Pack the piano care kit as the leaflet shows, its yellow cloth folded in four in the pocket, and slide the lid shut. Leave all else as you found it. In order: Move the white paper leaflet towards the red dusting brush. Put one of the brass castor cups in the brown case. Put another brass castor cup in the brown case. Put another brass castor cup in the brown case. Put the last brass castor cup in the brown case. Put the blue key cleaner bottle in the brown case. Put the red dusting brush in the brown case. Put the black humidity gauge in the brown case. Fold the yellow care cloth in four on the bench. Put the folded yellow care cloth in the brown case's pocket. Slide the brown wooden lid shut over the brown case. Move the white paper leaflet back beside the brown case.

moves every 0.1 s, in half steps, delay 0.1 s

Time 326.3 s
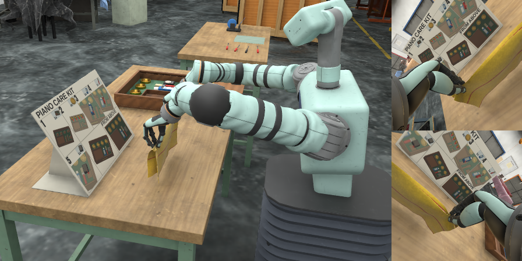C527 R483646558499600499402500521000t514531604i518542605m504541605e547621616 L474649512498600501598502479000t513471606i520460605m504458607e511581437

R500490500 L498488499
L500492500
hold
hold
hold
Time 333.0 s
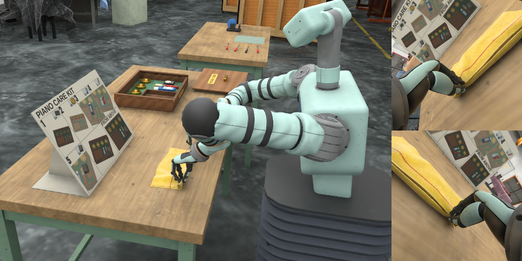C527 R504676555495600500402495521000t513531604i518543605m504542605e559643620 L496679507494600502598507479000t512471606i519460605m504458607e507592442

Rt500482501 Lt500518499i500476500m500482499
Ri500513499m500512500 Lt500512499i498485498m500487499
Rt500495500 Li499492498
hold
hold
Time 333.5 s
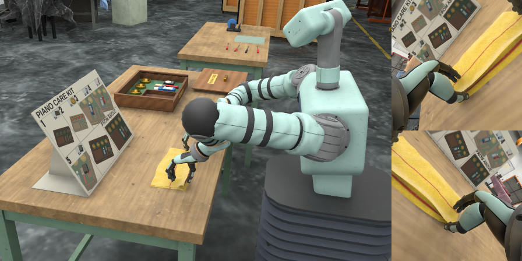C527 R504676555495600500402495521039t513513605i518564605m504565605e559643620 L496679507494600502598507479039t513487604i518436606m503435605e507592442

hold
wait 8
R503488499e507488499 L501488498e505482507
R501478498e503482499 L501480498
R501468498 L503470499
R501464498 L504466497501500498500
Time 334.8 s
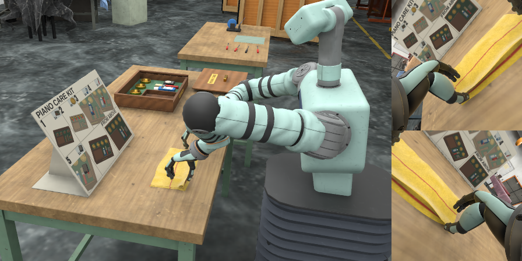C527 R504674554495600500402495521040t513513604i518565605m504566605e560640619 L496676507493600502598507479041t513487604i518434605m503434605e508588443

R498454499500498500500 L500454496
R497454501500494500500 L498452495
R498462499500490500500 L498456490500498500500
R500472500499488497500 L495458484499496497500
R497476501499484497500 L489460477499494497500
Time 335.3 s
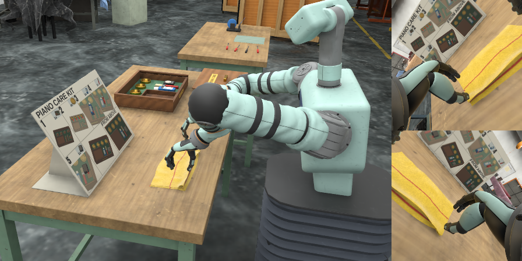C527 R503664554495600500402495517040t513513604i518565605m504566605e557634620 L495666506494600503598506480041t513487604i518434605m503434605e511581438

R496480498499482497500 L488464471499494497500
R498482499499482497500 L489464470499494497500
R498482499499482497500 L489464468498494499500
R497482496499482497500 L489464468498494499500
R497484496501482498500 L489466468499494497500
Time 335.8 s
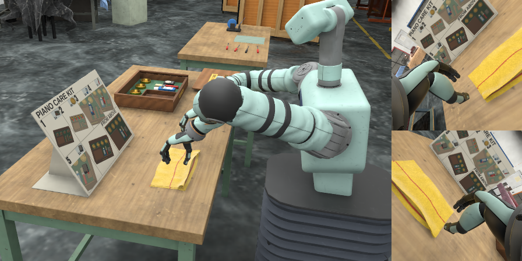C527 R503659554498600499400498501040t513513604i518565605m504566605e558631623 L492656498496600502599504485041t513487604i518434605m503434605e516575429

R496486496501482498500 L489466468499494497500
R496488496501480498500 L489466468498494499500
R496488494500480500500 L493466470498494499500
R495490493500482500500 L499466470500494500500
R495492493500482500500 L505466469500494500500
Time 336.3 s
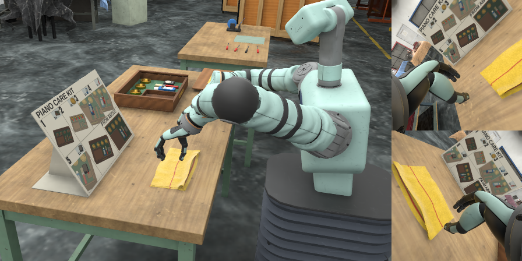C527 R502656553500600499402500482040t513513604i518565605m504566605e559630624 L489647490498600501600502491041t513487604i518434605m503434605e523571420

R496492494500482500500 L506466465498494499500
R496492496500482500500 L508464466500494500500
R494490495500482500500 L510466467500494500500
R495490493499482502500 L513466466500494500500
R495490493499482502500 L514468467498494499500
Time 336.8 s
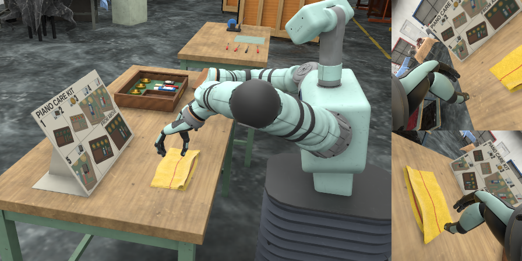C527 R500654551501600499406500465040t513513604i518565605m504566605e558630623 L490639481498600501600502496041t513487604i518434605m503434605e531569410

R495492493500480500500 L513468466498494499500
R495492493500480500500 L511466465500494500500
R495492493500484500500 L509468469
R496492494500486500500 L509472473498496499500
R497492496500488500500 L508478479498496499500
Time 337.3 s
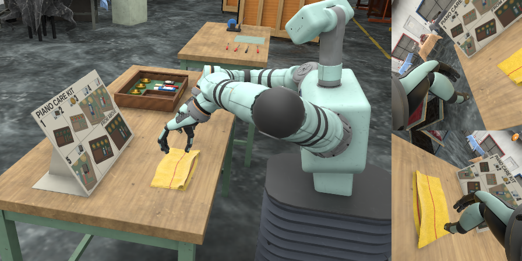C527 R498653549501600499414500449040t513513604i518565605m504566605e557631622 L493630471498600501600502501041t513487604i518434605m503434605e540569401

R499494497500492500500 L507484486500496500500
L504490493
R500496500
hold
hold
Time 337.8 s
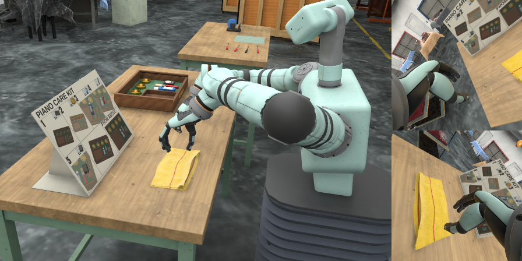C527 R498652549501600499417500444040t513513604i518565605m504566605e557630622 L494627468499600501600501504041t513487604i518434605m503434605e543570399

hold
L502496501502498501500
L500496504505492498500
L497498510511486496500
L493500514518478496500
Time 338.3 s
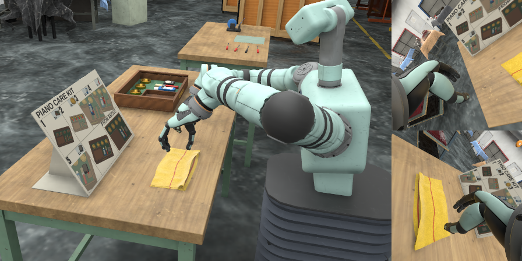C527 R497652549501600499417500444040t513513604i518565605m504566605e557630622 L494627469500600504600500508041t513487604i518434605m503434605e543570399

L488502519526468493500e487494513
L484502523531460491500
L481500529536452491500
L477502531539444489500
L474504534544436484500
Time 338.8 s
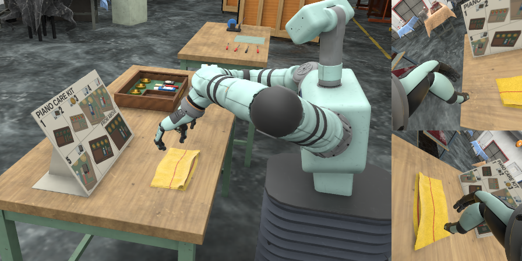C527 R497652549501600499417500444040t513513604i518565605m504566605e557630622 L489628477500595532590485542041t513487604i518434605m503434605e538569403

L470506537549428482500
L469508540550422481500e465508529
L469512540552416477500e465508534
L469516540551410474500
L469518538551404470500
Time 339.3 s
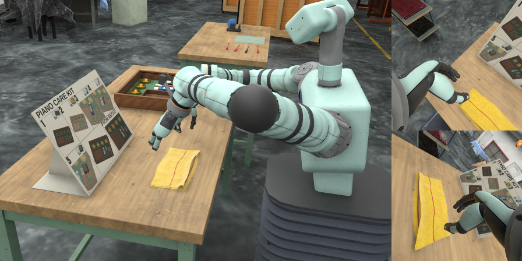C527 R497652549501600499417500444040t513513604i518565605m504566605e557630622 L478630490479572566536443574041t513487604i518434605m503434605e529571410

L472522537550400467500
L475530537548398464500e461530536
L482534536546396458500e463532537
L489536535543396455500e465540534
L495538536539398450500e468542533
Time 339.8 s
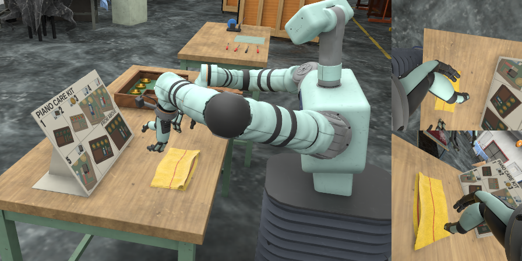C527 R497652549501600499417500444040t513513604i518565605m504566605e557630622 L467637500439559553450419532041t513487604i518434605m503434605e519579419

L500540536535400448500
L506540537530402446500
L513538536526406444500
L517534538524412445500
L518530536519420445500
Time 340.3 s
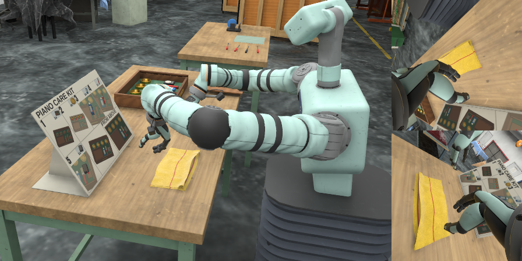C527 R497652549501600499417500444040t513513604i518565605m504566605e556631622 L468650507443581513426458447041t513487604i518434605m503434605e511590428

L519526534515428447500
L517522533514434451500
L516518530511442456500
L514514525508452462500
L512508522507462468500e495532513
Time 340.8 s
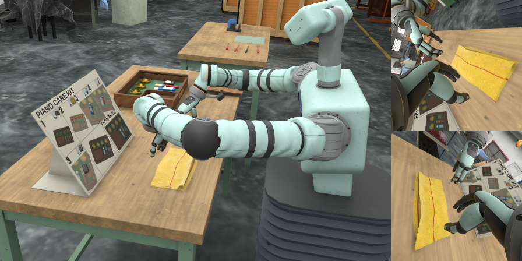C527 R497652549501600499417500444040t513513604i518565605m504566605e556631622 L474659515483599500464494407041t513487604i518434605m503434605e508600433

L510506516504472475500
L506504510504482484500
L504500504502490492500
hold
L503498499
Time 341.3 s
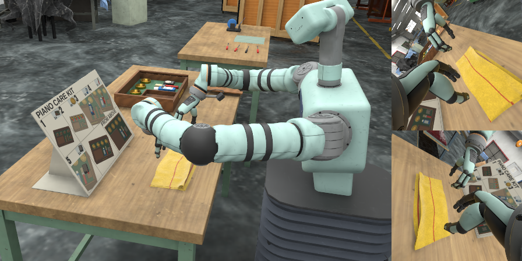C527 R497652549501600499417500444040t513513604i518565605m504566605e557630622 L476660518501600502483502401041t513487604i518434605m503434605e507605435

hold
hold
R504500497500496500500t500497500i500503500m500502500 L503498504t500502500i500498500m500498500
R504502493500490500500 L504502506
R504506488499486502500t500498500m500502500 L504506509
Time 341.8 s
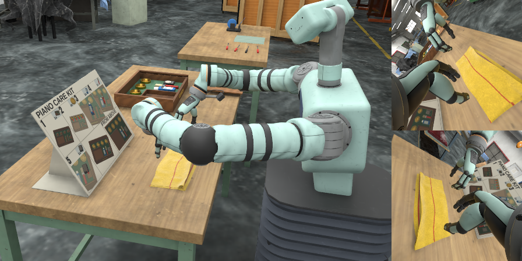C527 R498652549501600499418500442042t513512604i518567605m504567605e557631622 L477661519501600502483502401042t512488604i518433605m503433605e507605436

R504510484499484502500 L505508512
R503512481500480500500 L506508514
R504512479500478500500 L505510516
R504512479500478500500e493522483 L507512517
R505512480500478500500 L507510517
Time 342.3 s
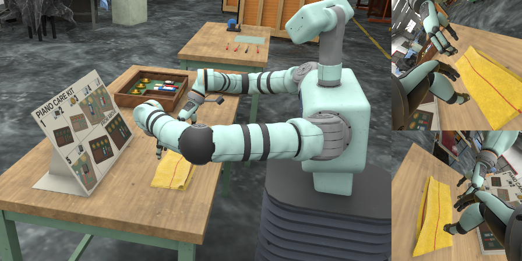C527 R498656544500600499430500428045t513511604i518568605m504568605e556634619 L477664523501600502483502401044t512489604i518432605m503432605e506607439

R505514482500478500500 L507510517
R505514480500478500500 L507510517503500499500
R504512479500478500500 L506510519
R504512479500478500500 L506510519
R505514482499478502500 L505512516
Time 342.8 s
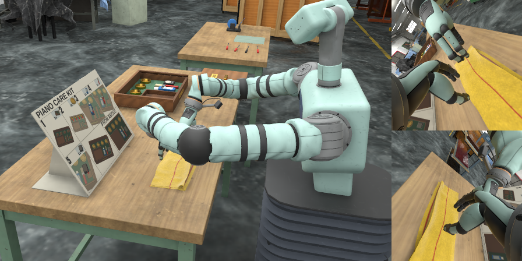C527 R499660539501600499447500415045t513511604i518568605m504568605e554638615 L478668528502600503483503402044t512489604i518432605m503432605e506609443

R505514480499478502500 L505512516
R504514479500478500500 L506512514
R503512477500478500500 L507514513
R502512479500478500500 L504516509
R504514479500478500500 L504516506
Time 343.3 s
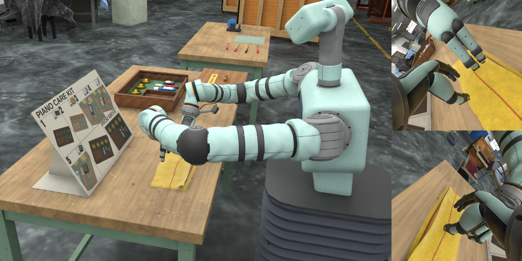C527 R500665534501600499466499406045t513511604i518568605m504568605e552641610 L479673533502600503483503402044t512489604i518432605m503432605e505612447

R505518482500480500500 L504516504499502502500
R503522486500482500500 L504516504
R500530491500488500500 L504516502
R500536496500494500500 L503514499
R501532498 L503510499
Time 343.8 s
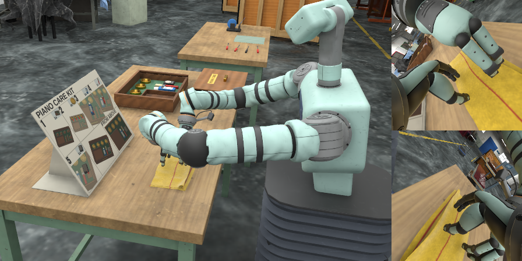C527 R500673531501600499482499402045t513511604i518568605m504568605e550644606 L480678534501600502482502402044t512489604i518432605m503432605e505615449

R502524496 L502506501
R501512498499500502500
L503498499
hold
hold
R503498499 L503498499
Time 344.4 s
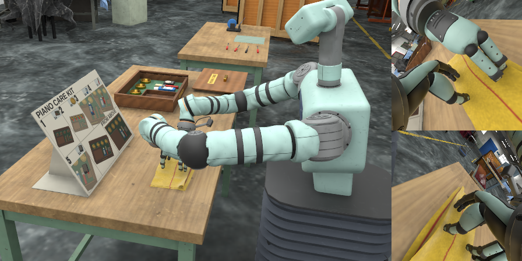C527 R500677530501600499482499402045t513511604i518568605m504568605e552648604 L480680534501600502482502402044t512489604i518432605m503432605e506616449

R503500499 L503500499
R503502499 L503502499
R503504499 L503502499
R503504499 L503502499
R502502501 L503502499
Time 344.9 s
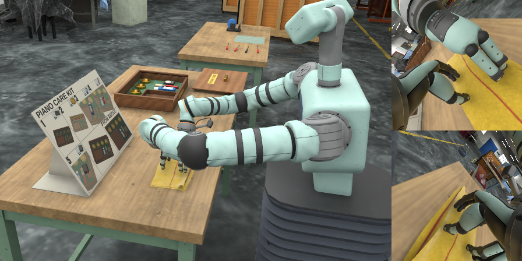C527 R500679530501600499482499402045t513511604i518568605m504568605e552648604 L480681534501600502482502402044t512489604i518432605m503432605e506617450

R502502501 L503504499
R503502499 L503504499
R501504498 L503504499
hold
Li500499500m500499500
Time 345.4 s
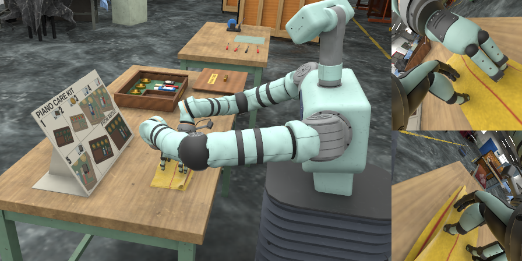C527 R500679530501600499482499402045t512510604i518568605m504568605e552649604 L480681534501600503482503402044t512489604i518433605m503433605e506618450

hold
R502504501m500501500 L501504498t501501501
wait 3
Lm501499501
R500502500501500498500 Li500499500
R500502500503500499500 L503502499498500499500
hold
L503504499
